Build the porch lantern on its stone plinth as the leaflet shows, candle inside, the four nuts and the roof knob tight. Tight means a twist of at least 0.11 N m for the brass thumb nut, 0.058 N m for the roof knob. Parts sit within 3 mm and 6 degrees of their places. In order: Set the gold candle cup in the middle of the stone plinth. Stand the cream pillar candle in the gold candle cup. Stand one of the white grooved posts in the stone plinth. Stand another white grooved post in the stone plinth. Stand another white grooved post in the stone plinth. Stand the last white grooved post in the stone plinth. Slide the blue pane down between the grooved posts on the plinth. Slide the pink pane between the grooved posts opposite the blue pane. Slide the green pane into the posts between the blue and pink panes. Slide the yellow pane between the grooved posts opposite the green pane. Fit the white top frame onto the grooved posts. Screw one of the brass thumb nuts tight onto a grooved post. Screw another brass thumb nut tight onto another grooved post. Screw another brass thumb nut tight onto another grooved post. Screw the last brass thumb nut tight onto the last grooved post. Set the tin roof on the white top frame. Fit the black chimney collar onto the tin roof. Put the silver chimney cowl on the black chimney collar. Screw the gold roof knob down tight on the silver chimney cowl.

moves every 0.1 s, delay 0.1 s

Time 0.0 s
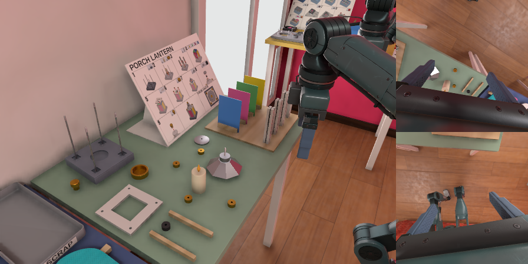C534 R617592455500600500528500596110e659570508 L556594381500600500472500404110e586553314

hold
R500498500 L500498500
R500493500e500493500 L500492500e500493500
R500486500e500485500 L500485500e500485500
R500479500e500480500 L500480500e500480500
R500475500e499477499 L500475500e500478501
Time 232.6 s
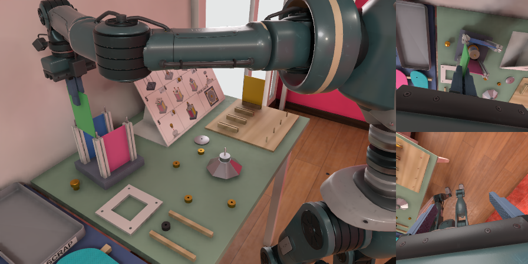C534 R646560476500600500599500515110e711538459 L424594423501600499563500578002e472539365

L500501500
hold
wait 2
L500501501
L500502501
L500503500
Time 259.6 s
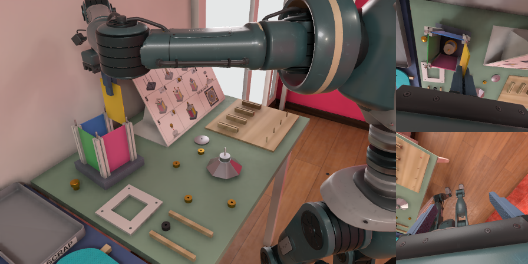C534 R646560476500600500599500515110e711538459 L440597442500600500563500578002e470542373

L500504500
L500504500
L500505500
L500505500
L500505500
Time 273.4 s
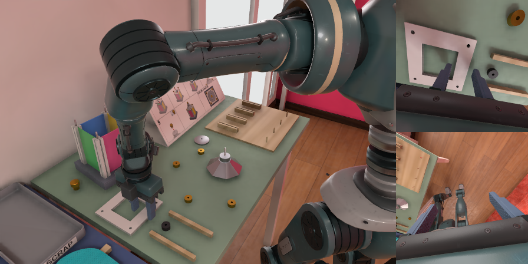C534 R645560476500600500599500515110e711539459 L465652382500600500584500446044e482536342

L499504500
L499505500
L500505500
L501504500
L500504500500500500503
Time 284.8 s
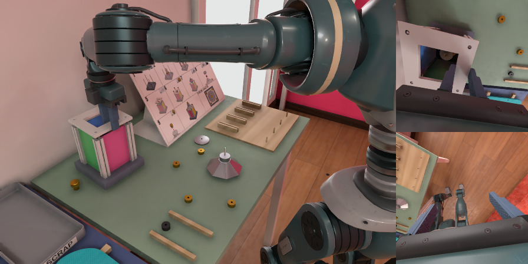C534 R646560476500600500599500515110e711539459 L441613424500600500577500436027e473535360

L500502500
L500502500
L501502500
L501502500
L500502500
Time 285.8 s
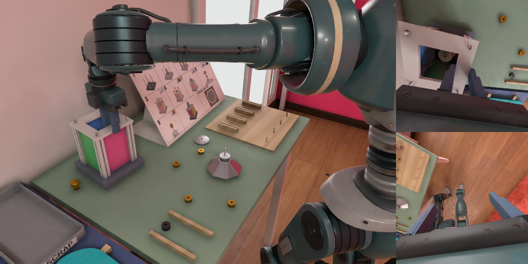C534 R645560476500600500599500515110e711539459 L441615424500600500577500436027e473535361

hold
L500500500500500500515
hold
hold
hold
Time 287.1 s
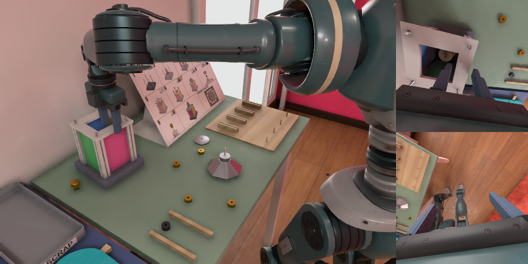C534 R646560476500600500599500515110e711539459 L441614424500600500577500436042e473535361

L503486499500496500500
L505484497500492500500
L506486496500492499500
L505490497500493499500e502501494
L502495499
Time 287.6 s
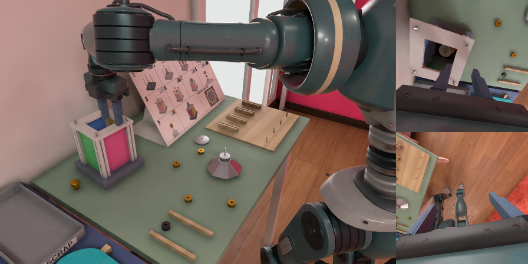C534 R646560476500600500599500515110e711539459 L443607423500600500583500444042e475533358

hold
L500500500
hold
L501500499500499500500
L506500497500496500500
L512500494500492500500
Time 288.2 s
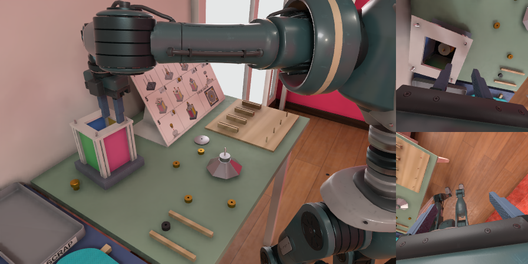C534 R645560476500600500599500515110e711539459 L444606423500600500585500447042e475533357

L517501491500487500500
L521502488500484500500
L522503488500483500500
L522503488500483500500
L521503488500483500500
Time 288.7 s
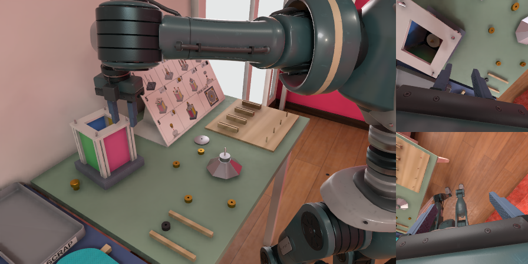C534 R646560476500600500599500515110e711539459 L454607418500600500595500470042e478529350

L521503489500483500500
L520505490500483499500e506497490
L518506491500483499500
L517506491500483500500
L518507490500482500500
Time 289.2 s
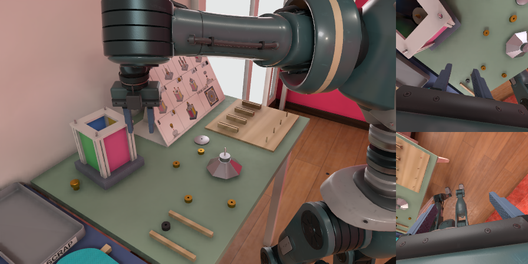C534 R645560476500600500599500515110e711538459 L465609412500600500600500502042e482526344

L518508491500483499500
L517510491500483500500
L517512490500482500500
L517513490500483500500
L517515491500483500500e501501498
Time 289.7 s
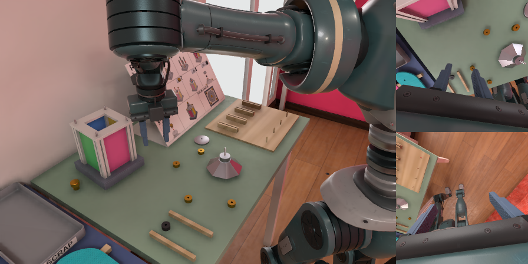C534 R645560476500600500599500515110e711538459 L475614407500600500593500536042e485523342

L516518492500483499500e499503500
L514520493500483499500e497503503
L514521492500483500500e496504504
L514523492500483500500e495505505
L514523492500483500500e494507507
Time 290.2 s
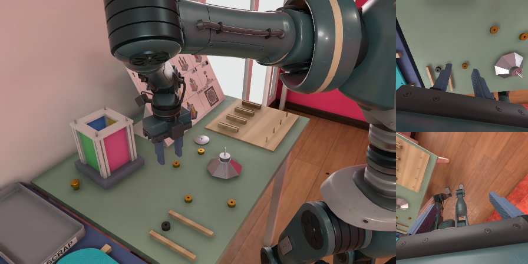C534 R645560476500600500599500515110e711538459 L483624402500600500577500564042e484524342

L514525493500482500500e493510508
L513526494500483500500
L513527494500483500500
L512526495500483500500
L509521496500487500500
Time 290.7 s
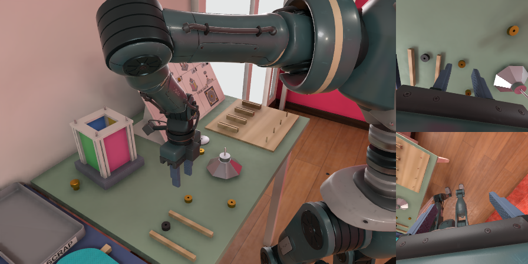C534 R646560476500600500599500515110e711538459 L491639398500600500551499586042e480529347

L505514497500491500500
L502507498500495500500
L501502499
hold
hold
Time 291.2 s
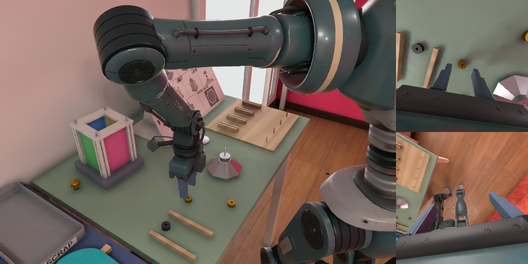C534 R646560476500600500599500515110e711538459 L494646397500600501538499593042e477533351

L500502500500500500503
L500504500
L500505500500500500497
L500506500500500500493
L501507501
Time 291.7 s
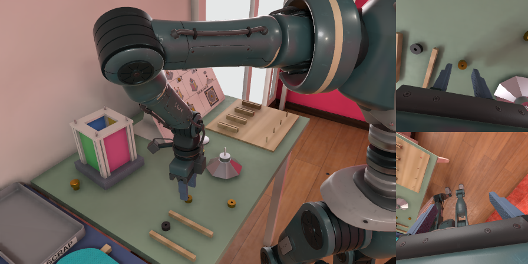C534 R645560476500600500599500515110e711538459 L494647397500600501538499593038e477534352

L501507501
L500507500
L500507500
L500506500
L499506500500500500496
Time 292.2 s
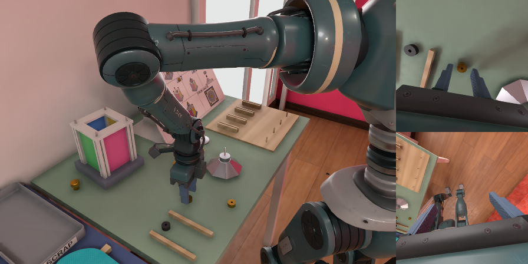C534 R646560476500600500599500515110e711538459 L494651397500600501538499593038e475536355

L500506500
L501506500
L500505500500500500506
L500504500
hold
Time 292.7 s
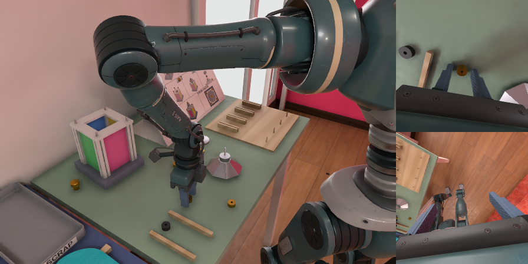C534 R646560476500600500599500515110e711538459 L494655397500600501538499593036e474538358

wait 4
L500501500
L500502500500500500480
hold
hold
L501500502500500500500
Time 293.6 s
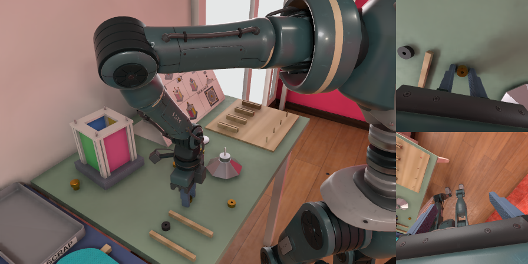C534 R646560476500600500599500515110e711538459 L494655397500600500538500593025e474539359

L500500501
hold
hold
hold
L500497499500499500500
L500493500500498500500
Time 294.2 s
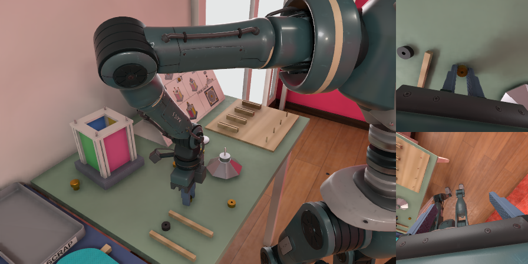C534 R646560476500600500599500515110e711538459 L494655397500600500538500593021e474539359

L500489500500497500500
L499487500500496500500
L497485501500494500500
L496483501500493500500
L495482502500492500500
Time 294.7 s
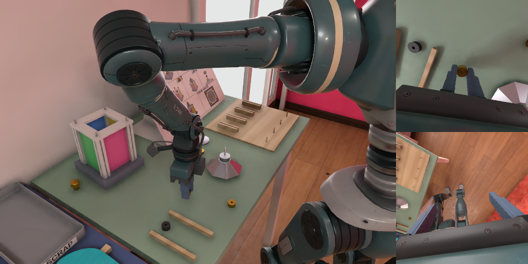C534 R645560476500600500599500515110e711538459 L493648397500600500530500596021e476535353

L493481502500491500500e509494484
L491480503500489500500e510494483
L489479504500486500500e510494485
L487477504500485500500
L485476505500485500500
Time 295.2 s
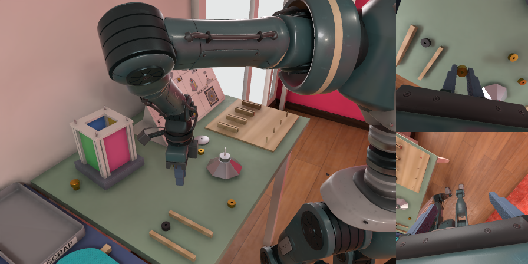C534 R646561476500600500599500515110e711539459 L488637399500600500508500600021e481531345

L483476505500483500500
L482476505500482500500
L481476505500482500500
L481477506500482500500
L482479506500482500500
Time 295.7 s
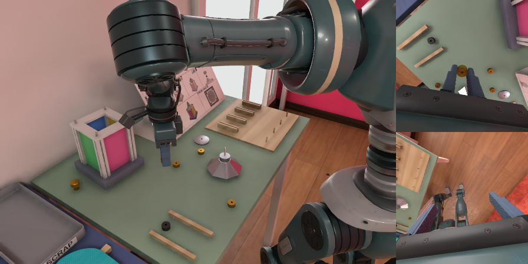C534 R646560476500600500599500515110e711539459 L478623402500600500475500597021e486528338

L482480506500482500500e501504497
L481482506500482500500e500505498
L481485506500482500500
L482488505500483500500
L483490505500484500500
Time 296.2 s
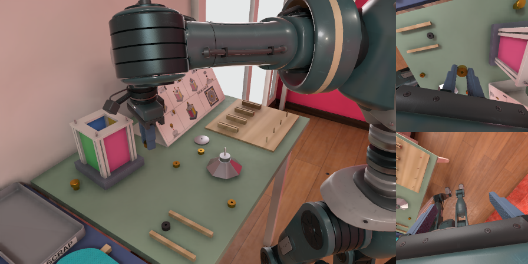C534 R646561476500600500599500515110e711538459 L468613405500600500443500582021e486529337

L483491505500484500500
L483491504500483500500
L483492504500483500500
L483492504500482501500e496504505
L483493504500482501500e496505505
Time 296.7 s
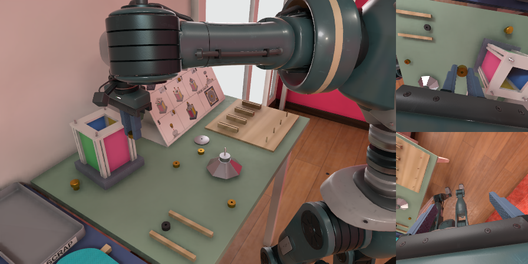C534 R646560476500600500599500515110e711538459 L459608407500600500420500560021e484529340

L482493505500483500500
L483494505500483500500
L483494504500483500500
L483495504500485500500
L483497504500486500500
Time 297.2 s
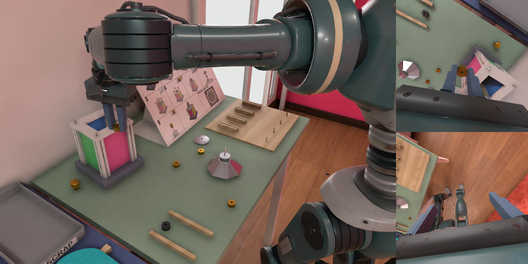C534 R646560476500600500599500515110e711539459 L449604410500600501405500530021e482531343

L484498505500488500500
L486499505500489500500
L487500504500490501500
L487500503500491501500
L487501503500492500500
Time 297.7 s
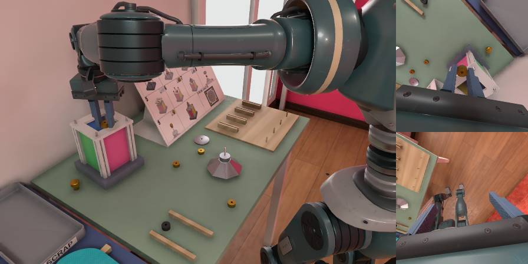C534 R645560476500600500599500515110e711539459 L441604412500600500400500509021e479532348

L488502504500493500500
L489502504500494500500
L490502503500495500500
L492502502
L495502502500498501500
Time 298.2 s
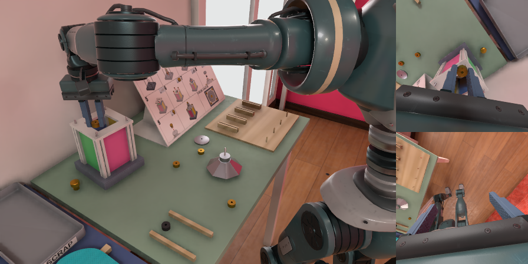C534 R645560476500600500599500515110e711539459 L434605414500600500400500497021e476534353

hold
hold
hold
L499501500
L499502500500500499500
L500503501
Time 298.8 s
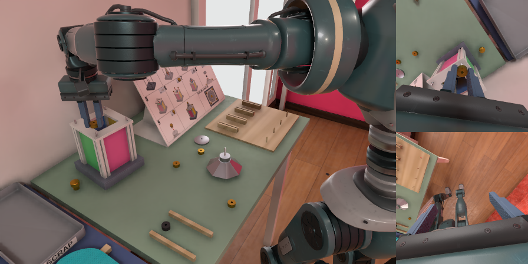C534 R646560476500600500599500515110e711539459 L433605414499600500400499495021e476534354

L500503501
L500504500
L500504500
L500504500
L499504500
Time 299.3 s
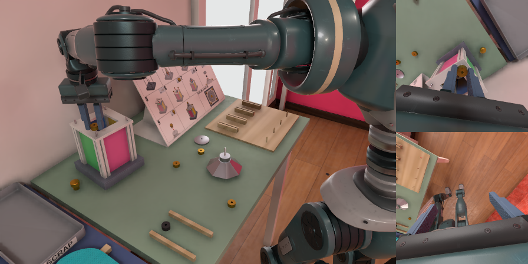C534 R646560476500600500599500515110e711539459 L433607414500600500400500495021e476534355

L499504501
L500504501
L500504500
hold
hold
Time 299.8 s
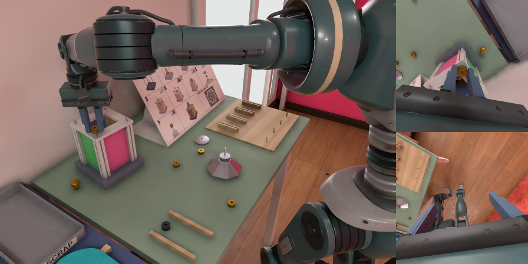C534 R646560476500600500599500515110e711539459 L433610415500600500400500495021e475535355

L500500500
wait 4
L501500501
hold
hold
hold
L500500501
L500501501
hold
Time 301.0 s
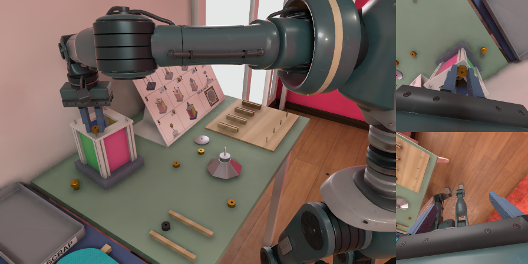C534 R646560476500600500599500515110e711539459 L433610415500600500400500495021e475535356

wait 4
L500501500
hold
hold
L500501500
hold
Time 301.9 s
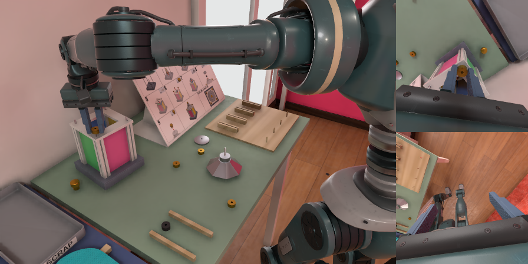C534 R645560476500600500599500515110e711539459 L433610415500600500400500495021e475535356

L500501500
hold
L500501500
L500501500
L500501500
hold
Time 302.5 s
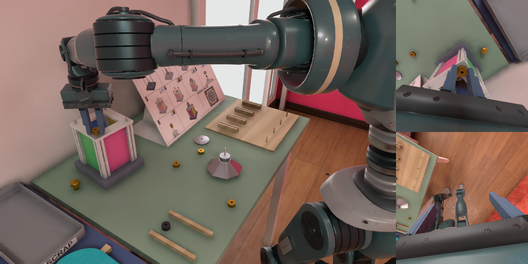C534 R646560476500600500599500515110e711539459 L433611415500600500400500495021e475535356

L500501500
Le500504499
hold
hold
hold
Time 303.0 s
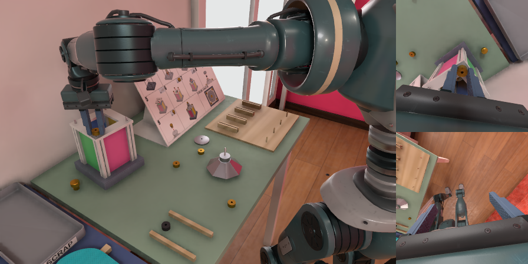C534 R646560476500600500599500515110e711539459 L433612415500600500400500495021e475536356

hold
L500500499
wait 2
L500501500
hold
L501501500
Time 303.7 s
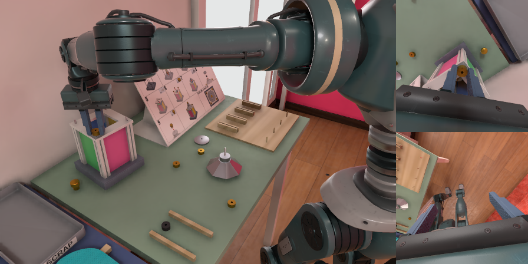C534 R646560476500600500599500515110e711539459 L433612415500600500400500495021e475536356

hold
hold
L500501500
hold
hold
hold
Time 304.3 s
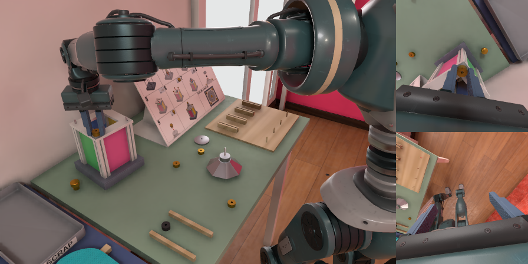C534 R645560476500600500599500515110e711539459 L433612415500600500400500495021e475536356

L500500500499508500500
L500500499500517500500
L500500499500526500500
L501500499500533500500
L501500499500536500500
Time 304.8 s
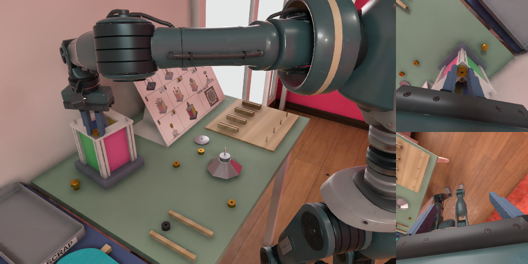C534 R646560476500600500599500515110e711539459 L433612415500600500402500520021e475536356

L500500499500537500500
L500500499500537500500e500503499
L501500499500537500500e500504498
L501500499500537500500
L500501499500537500500
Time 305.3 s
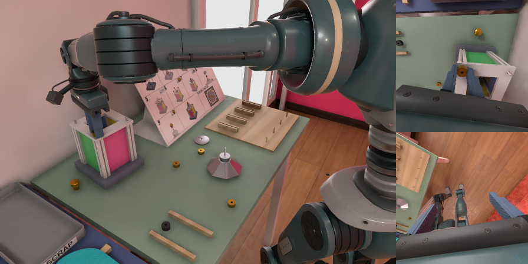C534 R645560476500600500599500515110e711538459 L434612415500600500438500579021e475536355

L500500499500537500500
L500499499499536500500
L500499499500537500500
L500499499500537500500e500503499
L500499499500537500500e500504499
